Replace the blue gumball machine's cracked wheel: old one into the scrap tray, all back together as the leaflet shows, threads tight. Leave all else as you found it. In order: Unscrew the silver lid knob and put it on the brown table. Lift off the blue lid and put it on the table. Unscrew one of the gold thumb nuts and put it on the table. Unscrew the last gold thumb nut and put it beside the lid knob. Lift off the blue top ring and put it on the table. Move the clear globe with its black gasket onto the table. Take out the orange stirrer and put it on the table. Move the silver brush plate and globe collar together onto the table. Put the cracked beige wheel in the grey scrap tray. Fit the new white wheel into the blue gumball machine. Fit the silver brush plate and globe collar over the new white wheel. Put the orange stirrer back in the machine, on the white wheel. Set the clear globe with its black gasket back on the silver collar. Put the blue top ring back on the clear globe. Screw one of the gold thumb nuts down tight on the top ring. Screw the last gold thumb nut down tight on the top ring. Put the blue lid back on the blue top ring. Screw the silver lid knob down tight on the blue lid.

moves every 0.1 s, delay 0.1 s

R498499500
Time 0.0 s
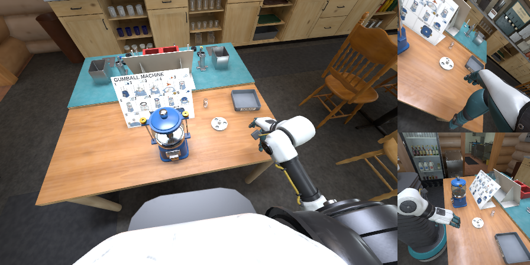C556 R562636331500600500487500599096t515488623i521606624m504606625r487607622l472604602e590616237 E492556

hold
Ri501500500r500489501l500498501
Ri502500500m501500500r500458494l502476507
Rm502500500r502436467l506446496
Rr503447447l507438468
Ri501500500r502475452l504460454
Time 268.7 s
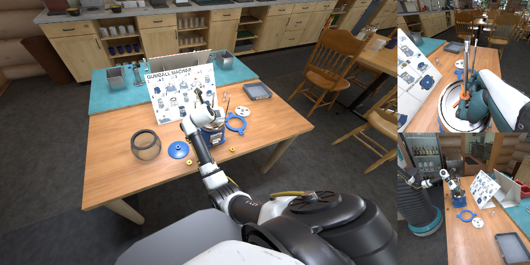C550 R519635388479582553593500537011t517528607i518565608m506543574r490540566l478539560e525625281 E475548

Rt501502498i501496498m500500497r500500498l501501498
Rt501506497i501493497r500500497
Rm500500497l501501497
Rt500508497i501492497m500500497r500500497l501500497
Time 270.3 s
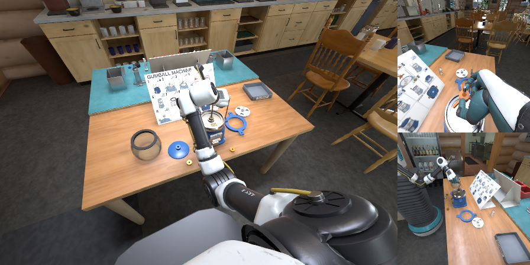C550 R519607388479582553593500537010t517529607i518563608m506544563r490541557l478541552e520618291 E475548

R501467500r500502499
R501481500
R500491499
hold
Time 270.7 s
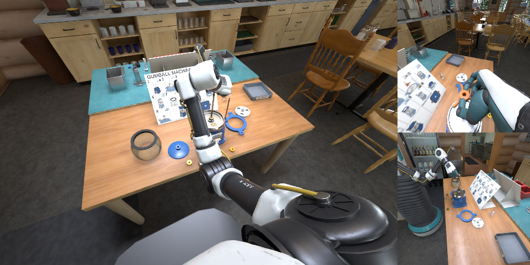C550 R520594388479582553593500537010t517529607i518564608m506544563r490543556l478542551e517612298 E475548

hold
hold
R508496496
R519493493
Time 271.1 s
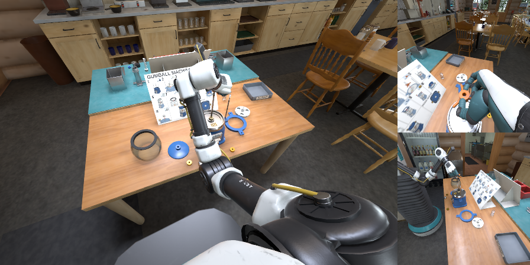C550 R520594388479582553593500537010t517529607i518564608m506544563r490543556l478542551e517612298 E475548

R534492490
R543495487
R547504486500499500500
R545516486
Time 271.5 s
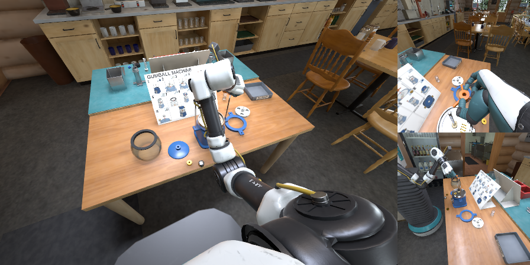C550 R533593384479582553593500537010t517529607i518564608m506544563r490543556l478542551e528614299 E475548

R538531487
R530541489
R522549490500499500500
R518552492
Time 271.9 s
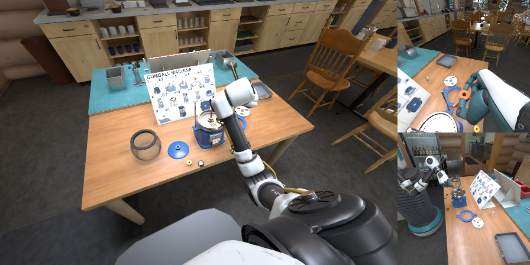C550 R547606380478582553593500538010t517529607i518564608m506544563r490543556l478542551e553620291 E475548

R516554493
R515554495
R515554495500500501500
R515554495
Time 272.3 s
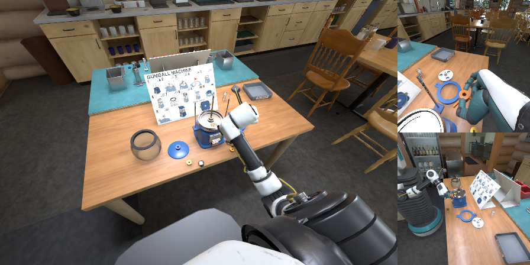C550 R553627378477582553592500539010t517529607i518564608m506544563r490543556l478542551e567623277 E475548

R515554494500499500500
R514555494
R514553494501499500500
R514552495
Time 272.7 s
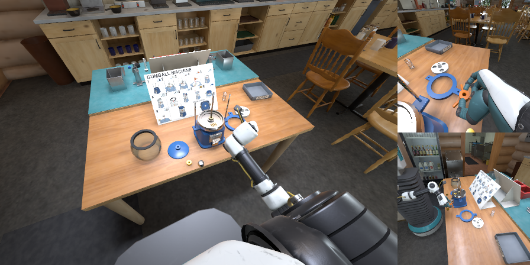C550 R559649377477582552592501539010t517529607i518564608m506544563r490543556l478542551e572624267 E475548

R512546496
R510537498
R506528498500500500500
R502522498
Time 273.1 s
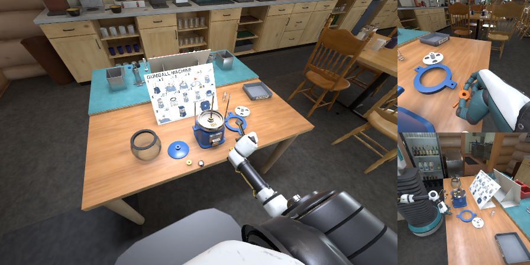C550 R564667376476581553592501540010t517529607i518564608m506544563r490543556l478542551e572625262 E475548

R500518499
R499515500
R500509499
R499503499
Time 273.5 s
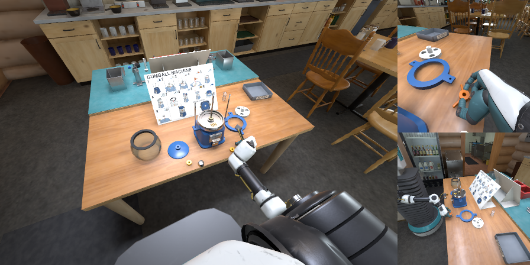C550 R564674375476581553592501540010t517529607i518564608m506544563r490543556l478542551e569626261 E475548

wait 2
Rt501504499i501495498
Rt500499500i500499500
Rt500498500i500502500
R500498500t499496500i499505500
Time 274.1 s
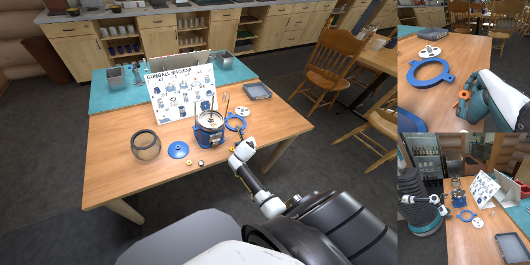C550 R564675375476581553592501540011t517528607i519564608m506544563r490543556l478542551e569626262 E475548

R500488499t499490501i499512500m500499503r500499502l500499501
R499476499t499490501i498512499m500500506r500500504l500499503
R497464499500499500500t500495499i499507499m500498507r500499504l500499503
R495457500i499501500m500500506r500498507l501498506
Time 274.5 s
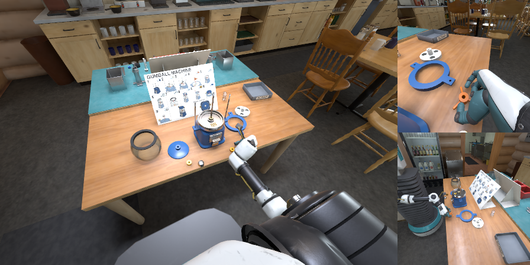C550 R564669375476581553592501540026t516518608i517575608m506544567r490543558l478541553e571626261 E475548

R490449500499498499500t500501499m500500505r500498505
R484443500499497499500m500501504r500500503l500500503
R479440500498497499500i500499500r500500502l500500502
R476440501498497499500
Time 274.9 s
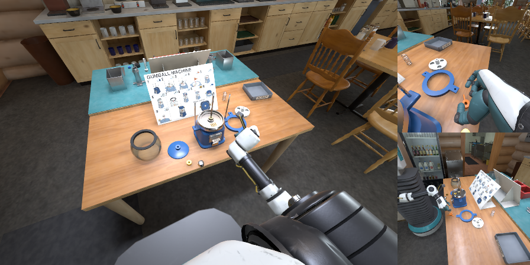C550 R560650375475582551591501542025t517519606i516575608m506544573r490541564l478539558e575623263 E475548

R470446504498496499500
R463454508498494498500r500499501l501500501
R454469512495489496500
R446483515492483494500
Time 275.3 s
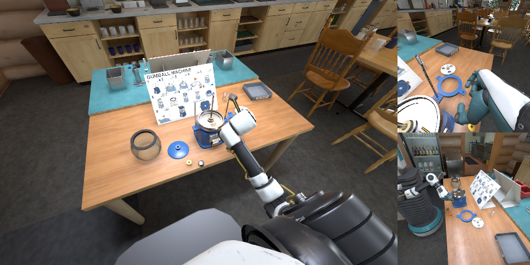C550 R548631377474584547588501548025t516519606i517574608m506544574r490540565l479539559e568624272 E475548

R443499518490480493500
R447508518492482493500
R457510514494486494500
R469507509496490496500
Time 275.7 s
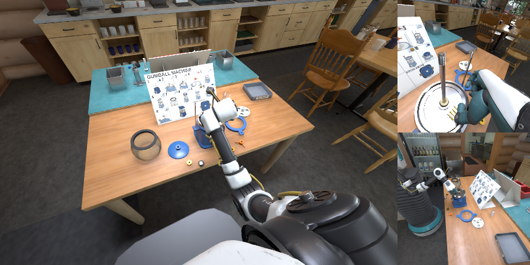C550 R528631383472591530574500568025t516519606i517574608m506544574r490540566l479539560e544626282 E475548

R484503504498494498500
hold
hold
R500498499
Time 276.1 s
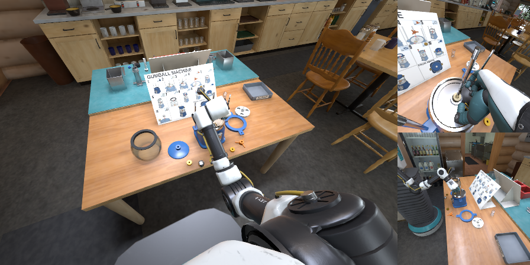C550 R522633385473593525569500573025t516519606i517574608m506544574r490540566l479539560e535624284 E475548

hold
R498502501t499496501i499504500
R495508503
R493514505
R493516505t500499500
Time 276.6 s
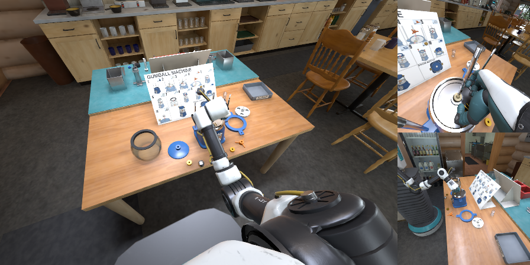C550 R521634386473593525569500573029t516516607i516577608m506544574r490540566l479539560e535625284 E475548

R495516503
R497515501
R499511499
R500505499
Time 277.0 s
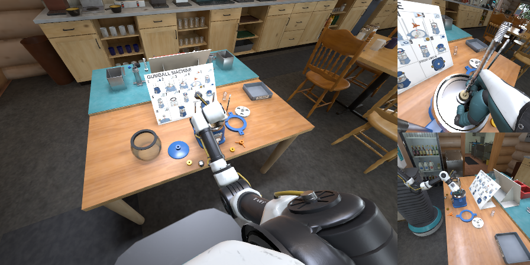C550 R519641387473593525569500573031t516515607i516578608m506544574r490540566l479539560e534625283 E475548

hold
hold
Rt501511499i501489500
hold
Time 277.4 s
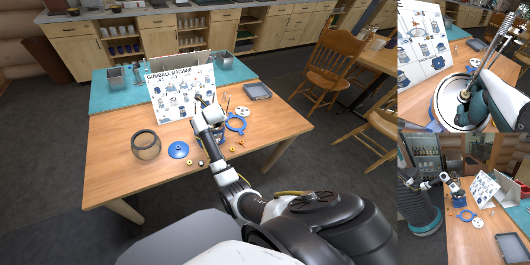C550 R519642388473593526569500573030t516516607i516578608m506544574r490540566l479539559e534625283 E475548

Rt501511500i502488500
Rt500502501
Rt499497500i500498499
R499501499500501500500t499503498i501494496m500500498r500500498l500500498
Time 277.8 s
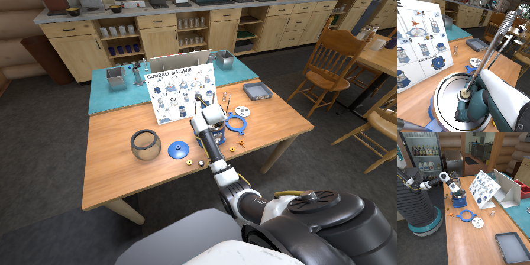C550 R519642388473593526569500573018t518523607i517568609m506544574r490540566l479539559e534625283 E475548

Rt500509496i502489494m500500497r500500497
R499500498t500511497i502489495m500500497l501500497
R499499498t500511497i502486495m500500497r500500497
R500497498t500512496i502485494m500500497r500500497l501500497
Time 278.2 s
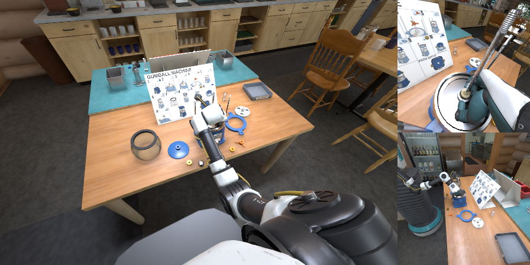C550 R519642388473593526569500572017t517524606i518567608m506544571r490540563l479539557e533625283 E475548

R499495498m500500497
R499494498t500510496i502487494m500500497r500500497l500500498
R499489499t500506497i501491496m500500497l500500498
R500483499t500504498i501492497m500500497r500501497l500500498
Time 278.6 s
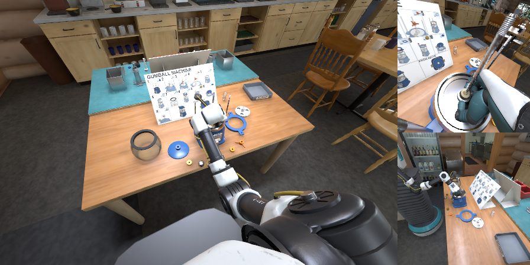C550 R519642387473593525569500572017t517524607i517567608m506544567r490540560l479539554e533625283 E475548

R500474499t500506497i501491496m500500497l500501498
R500465499t500507497i502490496m500500497
R500454499t500509496i502488494m500501498r499501499l500501499
R500447500t500510496i502487494l500501499
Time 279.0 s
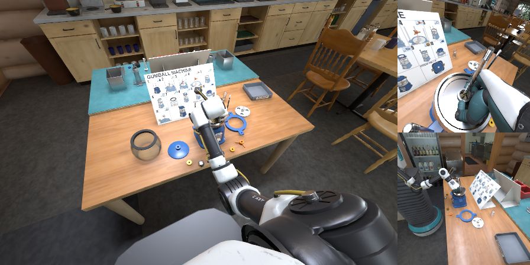C550 R519632387473593526569500572017t517524607i517567609m507544564r490541558l479540552e532624285 E475548

R500443500t501511495i503486493r500501499
R501442500t501512495i503485493r500501499l500501499
R501442499
R500444498t500512495r500501499
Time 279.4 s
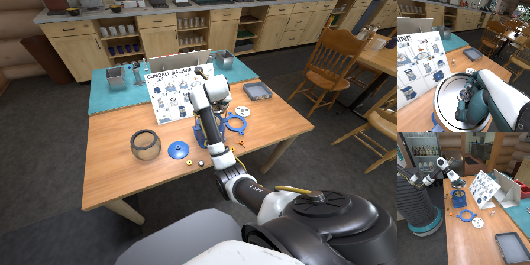C550 R520611388473593526569500572017t518524607i518567609m506545563r490542556l478541551e530618294 E475548

R499450498
R498461498
R497476498
R498487498
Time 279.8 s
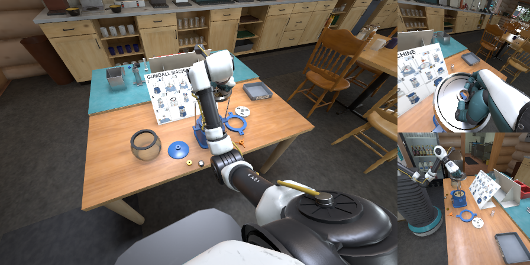C550 R520594387473593526569500572017t518524607i518567609m506545563r490542556l478542551e526610303 E475548

hold
hold
hold
R509496499
R521494500500501500500
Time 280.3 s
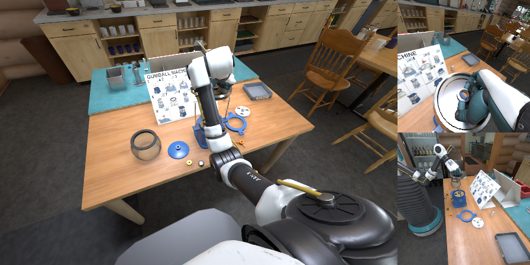C550 R519593387473593526569500572017t518524607i518567609m506545563r490542556l478542551e525608305 E475548

R538492502500502500500
R550491503500502500500
R558492503500503500500
R559496503500503500500
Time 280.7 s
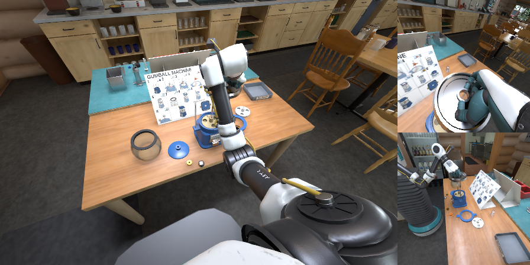C550 R532591388473593526571500571017t518524607i518567609m506545563r490542556l478542551e540608307 E475548

R557506504500504500500
R554516505500504500500
R548528504500504500500
R541537503500504500500
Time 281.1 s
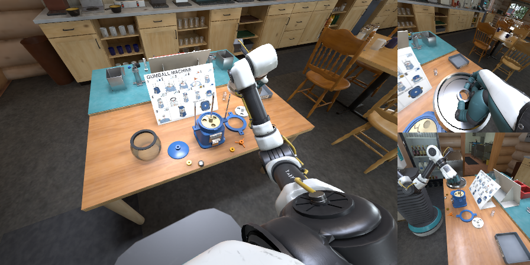C550 R554594391474593527574501567017t518524607i518567609m506545563r490542556l478542551e568604304 E475548

R533545502501503500500
R528549502501503500500
R526552501500503499500
R526553501500504499500
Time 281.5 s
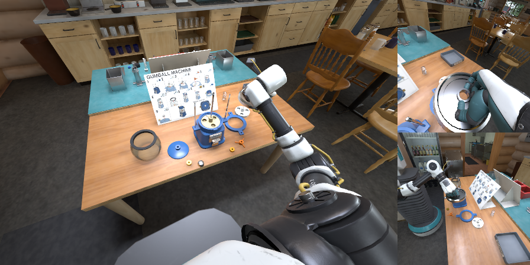C550 R568611392475593528577501564017t518524607i518567609m506545563r490542556l478542551e586601293 E475548

R527553501
R527553500501503500500
R526553500501503500500
R524553501500504500500
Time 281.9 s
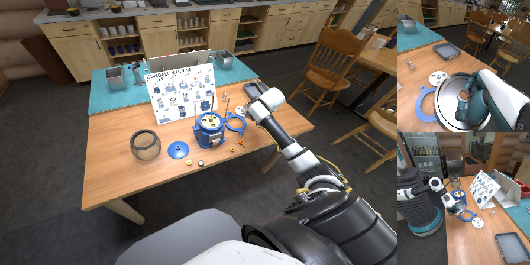C550 R579633393477593529579500561017t518524607i518567609m506545563r490542556l478542551e590604286 E475548

R524553501500504499500
R524554501500503499500
R522550500501503500500
R519543500
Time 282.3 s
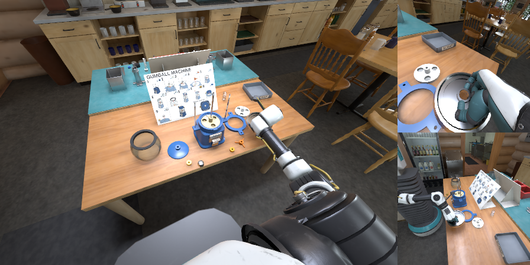C550 R589654394478593530582501557017t518524607i518567609m506545563r490542556l478542551e585609283 E475548

R512532500501502499500
R506524499500501499500
R500516500
R499512499
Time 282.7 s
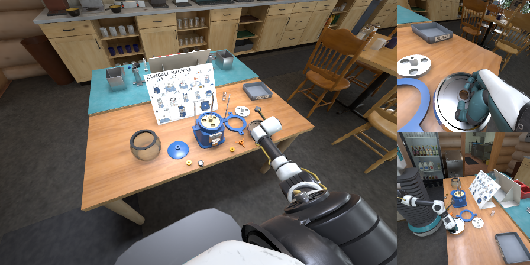C550 R595670394479593531583501555017t518524607i518567609m506545563r490542556l478542551e579613285 E475548

R499508499
R499505499
hold
hold
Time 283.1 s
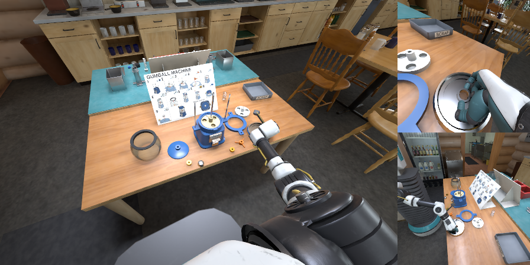C550 R595674395479593531583501555017t518524607i518567609m506545563r490542556l478542551e576614286 E475548

hold
hold
R499498499t501506498i501492497
Rt501500500i500499500
Rt500498500i500502500
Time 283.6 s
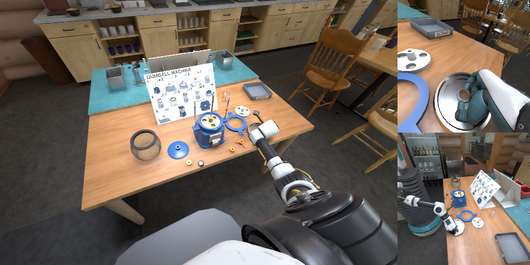C550 R595675395479593531583500555017t518524607i518567609m506545563r490542556l478542551e575614286 E475548

R500497499t499495501i500504500
R500489499t498490501i499512499m500499503r500499502l500499501
R499480499t497490502i498511499m500499507r500497503l501497503
R495470496t499496499i499507499m500498507r500498506l501498505
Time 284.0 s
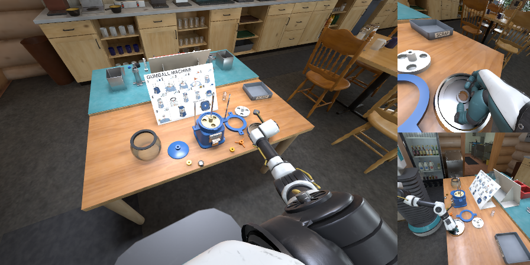C550 R595673395479593531583500555028t517517609i517575609m506544564r490542557l478541551e576614286 E475548

R490466492500499500500m500499507
R480464484501498501500m500500505r500500503l500500503
R471465476501497501500t500501499r500500502l500501503
R464466470502496502500r500500502l500500503
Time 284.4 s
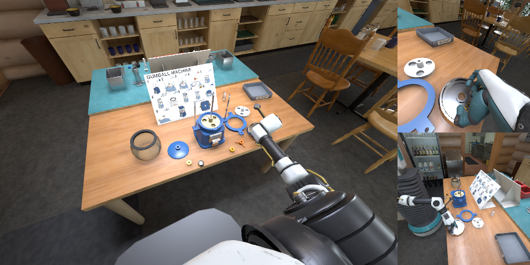C550 R590660391478592532583500556031t516515607i516579608m506543573r490540562l479539556e583611282 E475548

R461467468502496502500r500500502l500500502
R460468469502496502500r500500502l500500502
R460469470501496502500r500500502l500500501
R459469472501496502500
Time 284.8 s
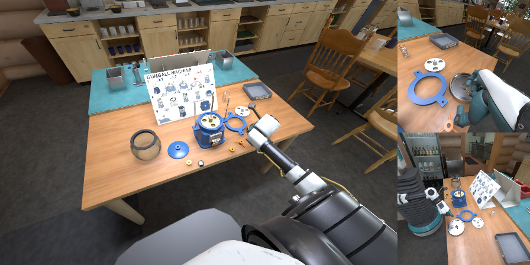C550 R575648380475591533580500560031t516515607i516579608m506543574r490540564l478539559e593608272 E475548

R458470473501496502500
R455472479502495502500m500500501
R453475486502495502500
R449480499502495502500
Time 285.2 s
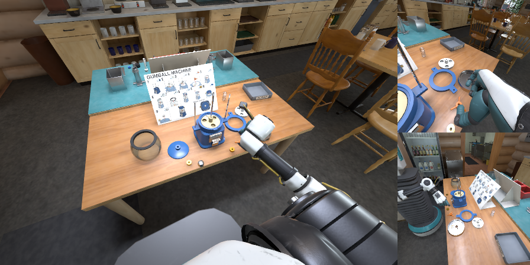C550 R559637370471589534576500565031t516515607i516579608m506543574r490540566l478539559e594609268 E475548

R446485509502495502500
R445490519501496502500
R447493524501496501500
R451497526502496501500
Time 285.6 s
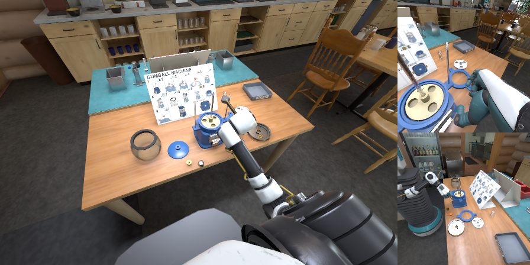C550 R539632375467588534572501569031t516515607i516579608m506543575r490540566l478539559e567625272 E475548

R456499526502496501500
R466499521
R476498515501499501500
R487499507501499501500
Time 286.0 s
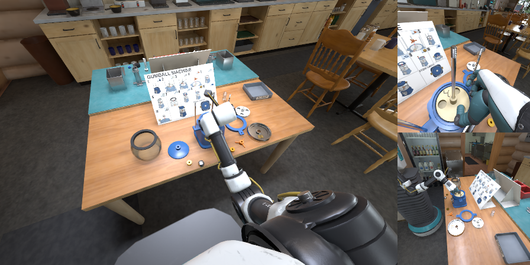C550 R523632384465587534569500572031t516515607i516579608m506543575r490540566l478539559e543627279 E475548

hold
hold
hold
hold
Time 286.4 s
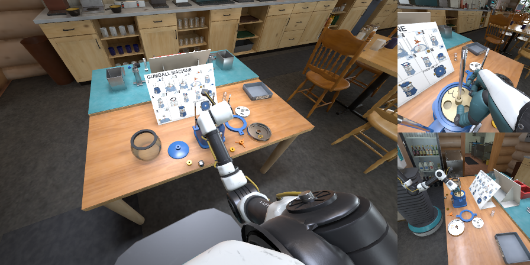C550 R521632385464587534569500573031t516515607i516579608m506543575r490540566l478539559e540626280 E475548

R497505501t500504499i500495499
R494512504t500505499
R493517505i500498500
R494516504t501506499i501495499m500500498r500500499l501500499
R497515501t501501500i500499500m499500500r500500501l501500500
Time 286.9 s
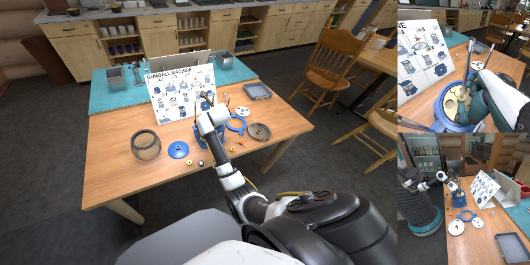C550 R520636387463587534569501573025t516519606i516575607m506543575r490540566l478539559e538626280 E475548

R499513500t501504500i501494499m500500499r500500499l500500499
R500508499t500498501i500500501m500500501r500500501l500500501
Ri500501501
hold
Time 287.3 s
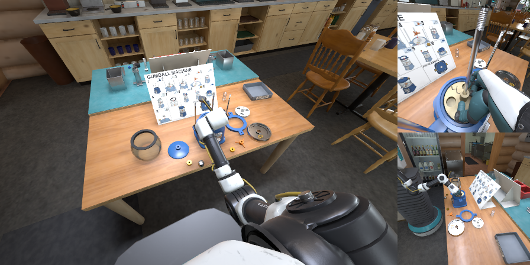C550 R519642388464587534569501573020t517523606i517571607m506544574r490540565l479539559e538627279 E475548

Rt500499500
hold
Rt501512500i501488500
hold
hold
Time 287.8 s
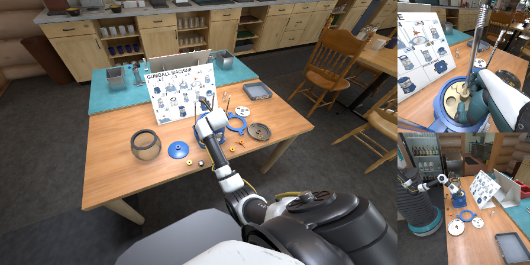C550 R519642388463587534569500573020t517522607i517571608m506544574r490540566l479539560e538627279 E475548

Rt500498499i500501499m500500499l500500499
Rt500501497i500499497m500500497r500500498l500500498
Rt500505496i501495496r500500497l500500497
Ri501494497m500500497
